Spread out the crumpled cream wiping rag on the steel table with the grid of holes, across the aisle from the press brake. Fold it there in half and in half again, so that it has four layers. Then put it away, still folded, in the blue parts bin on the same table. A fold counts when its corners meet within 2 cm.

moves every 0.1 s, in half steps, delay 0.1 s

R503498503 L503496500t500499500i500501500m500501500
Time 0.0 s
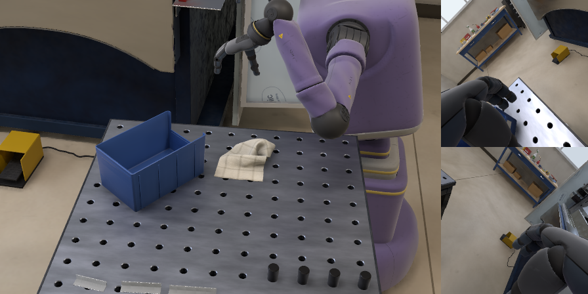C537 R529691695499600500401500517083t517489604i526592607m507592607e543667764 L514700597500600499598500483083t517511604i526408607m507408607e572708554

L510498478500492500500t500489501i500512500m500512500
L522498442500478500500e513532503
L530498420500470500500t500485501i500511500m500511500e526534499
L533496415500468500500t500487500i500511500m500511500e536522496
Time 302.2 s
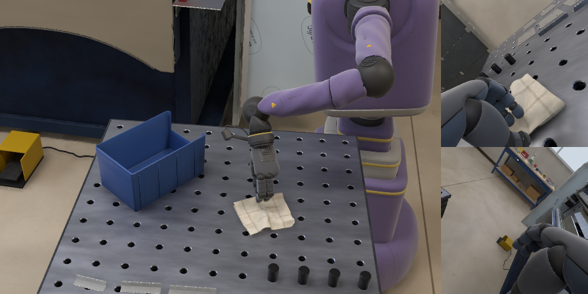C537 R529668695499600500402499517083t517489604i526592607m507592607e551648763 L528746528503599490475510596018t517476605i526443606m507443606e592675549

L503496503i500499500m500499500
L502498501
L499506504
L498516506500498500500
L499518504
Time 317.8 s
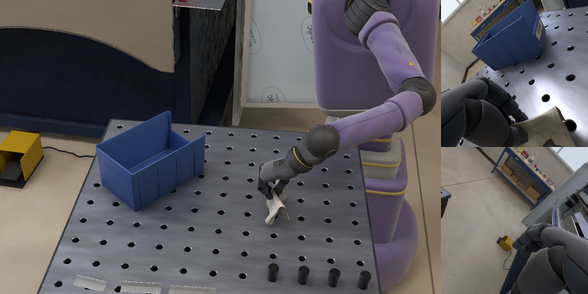C537 R529668695499600500402499517083t517489604i526592607m507592607e551648763 L535736519500600500599500490000t516472606i526458607m507458607e620689553

L502492501
Li500505498
hold
hold
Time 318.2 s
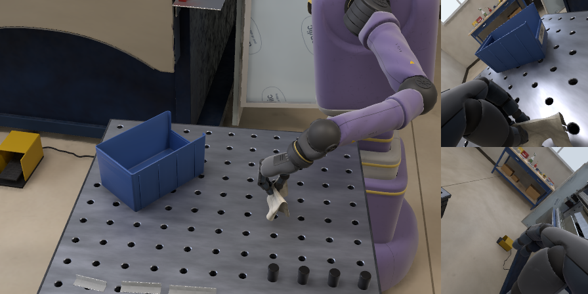C537 R529668695499600500402499517083t517489604i526592607m507592607e551648763 L535734519500600500599500490000t516472606i526458607m507458607e620689552

hold
hold
hold
L503496503498500499500
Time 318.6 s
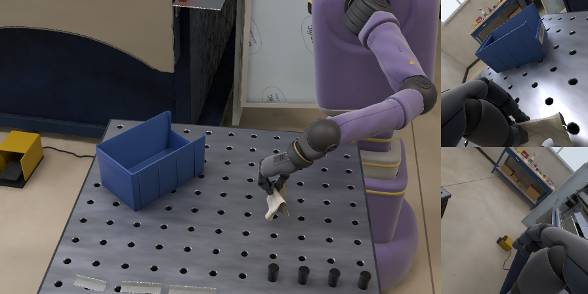C537 R529668695499600500402499517083t517489604i526592607m507592607e551648763 L535734519500600500599500490000t516472606i526458607m507458607e620689552

L500498503498500485500
L495498503497500473500e457478486
L492498503497500468500
L495500503496500465500
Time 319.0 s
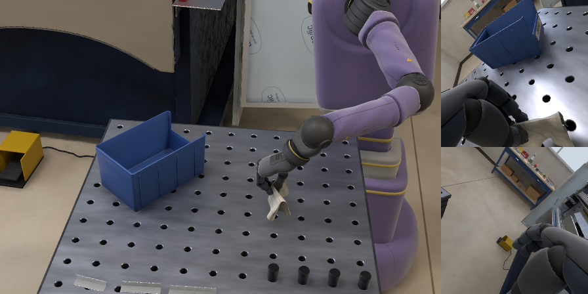C537 R530668695499600500402499517083t517489604i526592607m507592607e551648763 L534734519511599498599489490000t516472606i526458607m507458607e616686551

L497498503495502463500
L496500502495502466500
L492504503497500468500
L489508504495500469500
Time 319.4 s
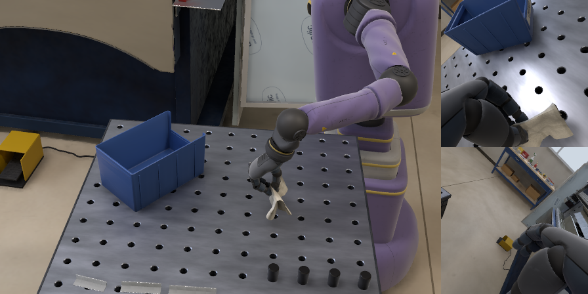C537 R529668695499600500401499517083t517489604i526592607m507592607e551648763 L533734519536593495593464490000t516472606i526458607m507458607e605680549

L480520504497500482500
L471534506
L463536505
L458530505499500502500
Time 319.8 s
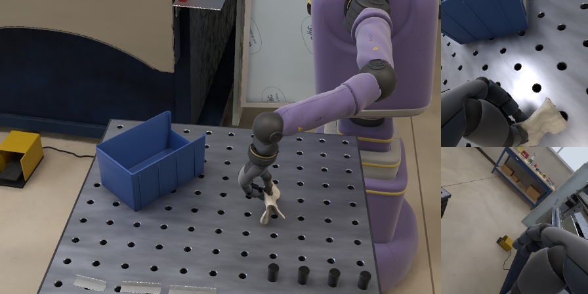C537 R529668695499600500402499517083t517489604i526592607m507592607e551648763 L529740520550587494586450491000t516472606i526458607m507458607e592677549

L457524507
L457520507
L455518508
L458514508
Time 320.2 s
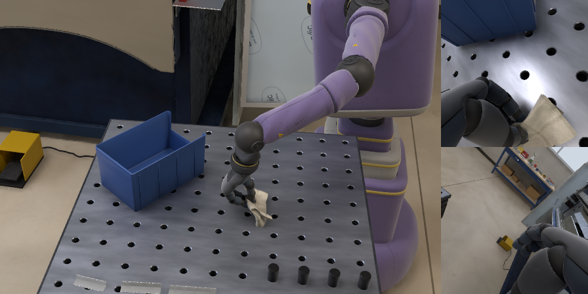C537 R529668695499600500402499517083t517489604i526592607m507592607e551648763 L519746521549587494586450491000t516472606i526458607m507458607e580675552

L475506504
hold
L503496503499500502500
hold
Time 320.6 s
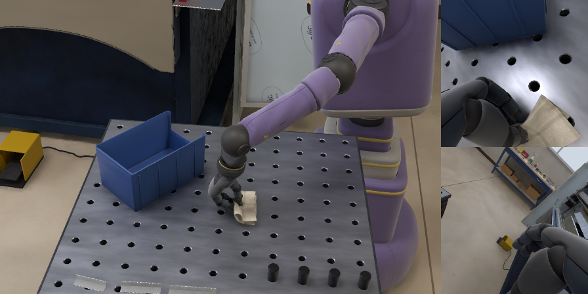C537 R529668695499600500402499517083t517489604i526592607m507592607e551648763 L513749521549587494586450491000t516472606i526458607m507458607e571676555

hold
hold
hold
L504494501
L506494502
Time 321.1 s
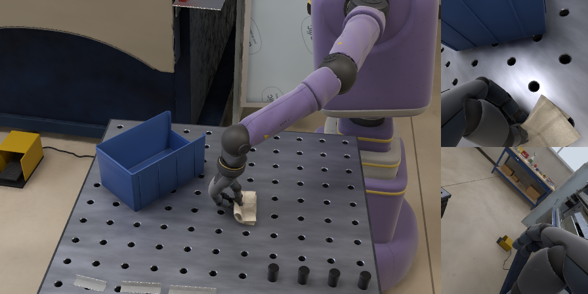C537 R529668695499600500402499517083t517489604i526592607m507592607e551648763 L513749522549587494587451491000t516472606i526458607m507458607e572676555

hold
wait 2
Lt501492498i500503498m500501499
Lt500499499i500494500m500493500
Lt500507499i500485499m500488499
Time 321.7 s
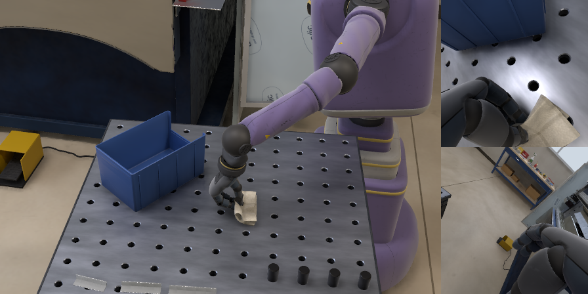C537 R529668695499600500402499517083t517489604i526592607m507592607e551648763 L513749522549587494587451491000t516472606i526457607m507457607e572676555

Lt500510499i500484499m500486499
Li500487499m500489499
Lt500505500m500493500
hold
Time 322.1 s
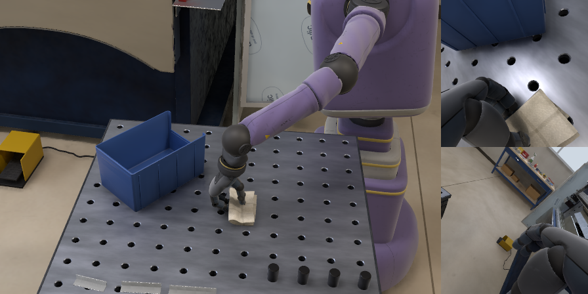C537 R529668695499600500401499517083t517489604i526592607m507592607e551648763 L513749522549587494587451491021t516479605i526442606m507442606e572676555

hold
hold
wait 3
L496486502m500499500
L483470504
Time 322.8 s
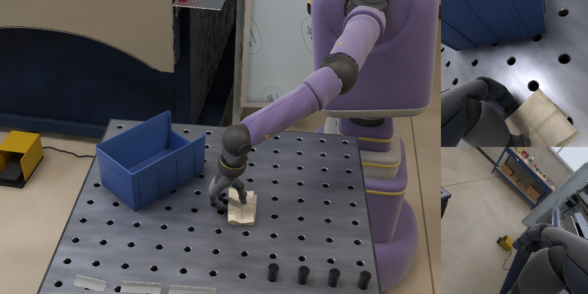C537 R529668695499600500401499517083t517489604i526592607m507592607e551648763 L513749522549587494587451491026t516481605i526439606m507439606e572676555

L482460505500496500500
L495462506499490502500
L513468503498480506500
L531476501496472507500
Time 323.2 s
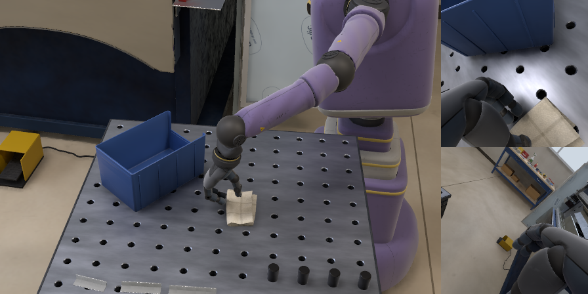C537 R529668695499600500401499517083t517489604i526592607m507592607e551648763 L510742522549587495587451495027t516481605i526438606m507438606e571674555

L543480500496466507500
L544480501498466509500
L544480501498466509500
L544480501495466509500
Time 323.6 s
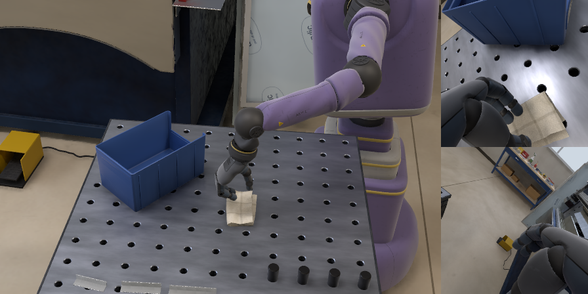C537 R530668695499600500401499517083t517489604i526592607m507592607e551648763 L517738522543590503589457517027t516481605i526438606m507438606e587676550

L544480501495466509500e565522496
L544482501498466509500e561524500
L543480500498464509500
L545480500495464509500
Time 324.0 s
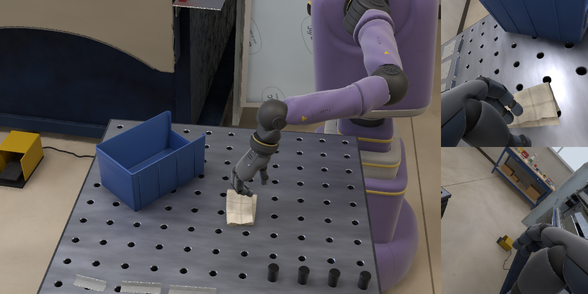C537 R529668695499600500401499517083t517489604i526592607m507592607e551648763 L526735522534593510584465541027t516481605i526438606m507438606e602680549

L545482500495466509500
L544480501498466509500
L544480501498466509500
L545482500496466507500e548514513
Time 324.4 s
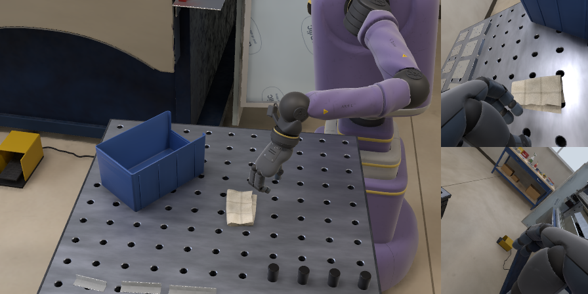C537 R529668695499600500401499517083t517489604i526592607m507592607e551648763 L534731522525596515574471561027t516481605i526438606m507438606e615683550

L545482500496466507500e540516512
L544480501496466510500e542510513
L533484502496474507500e530508511
L517490502
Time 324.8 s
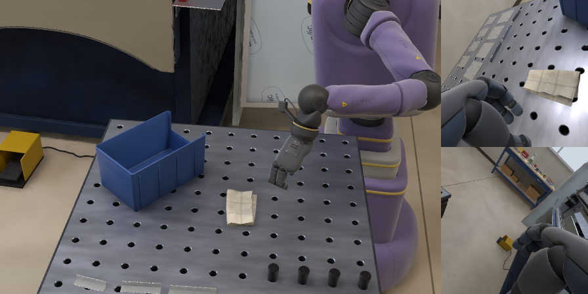C537 R529668695499600500402499517083t517489604i526592607m507592607e551648763 L544727522512598517555479581027t516481605i526438606m507438606e626685553

L504496501500498500500
L502498501
hold
L503496503500500500500
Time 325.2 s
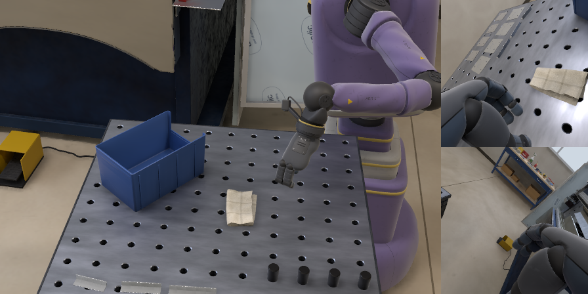C537 R529668695499600500402499517083t517489604i526592607m507592607e551648763 L546727522510598517551480584027t516481605i526438606m507438606e627686554

L500498503500502500500t500506500i500494500m500494500
L488502505497514503500t500518500i500482500m500482500
L474508509498526506500t500520500i500480500m500480500
L468510512498532506500
L467510513496534507500
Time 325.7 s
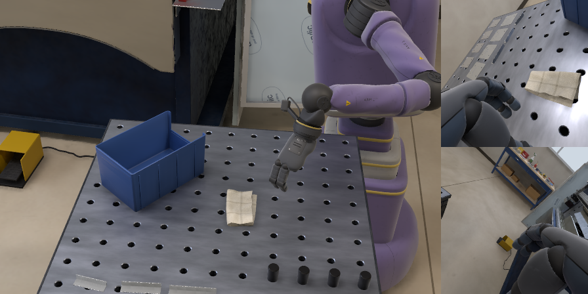C537 R529668695499600500401499517083t517489604i526592607m507592607e551648763 L543728522510598515560482578056t516495606i526424607m507424607e626686554

L467508513496534507500
L470508513496534507500
L470508513496534507500e481510497
L468510512496534507500
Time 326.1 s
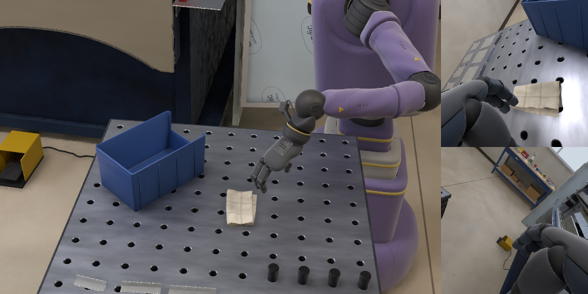C537 R529668695499600500401499517083t517489604i526592607m507592607e551648763 L535731525509599510579487560069t516502605i526417606m507417606e623686553

L468510512496532507500
L468508512496532507500
L468508512496534507500
L469508510496534507500
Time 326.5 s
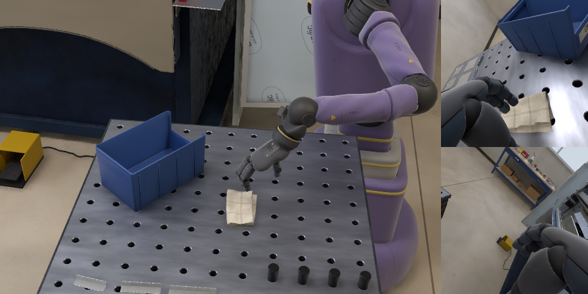C537 R529668695499600500402499517083t517489604i526592607m507592607e551648763 L528734527507600505592492539069t516502605i526417606m507417606e619687552

L470510513496532507500
L470510513496532507500
L471512512496532507500
L475518510498530506500
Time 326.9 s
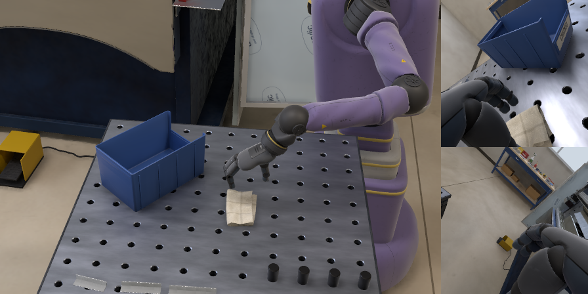C537 R529668695499600500402499517083t517489604i526592607m507592607e551648763 L520737529503600501599497514069t516502605i526417606m507417606e614687551

L486532507499518504500
L495540503e482510500
L502526501
L503506503
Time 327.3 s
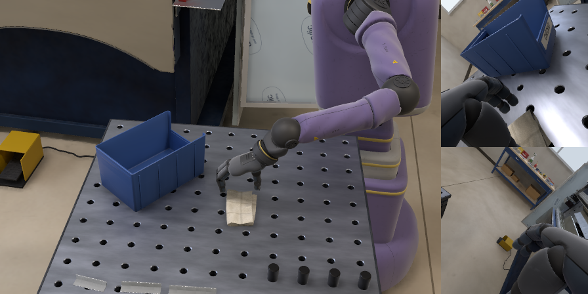C537 R529668695499600500402499517083t517489604i526592607m507592607e551648763 L516744530500600500600500500069t516502605i526417606m507417606e609688550

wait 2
L502496501
hold
L499496502
hold
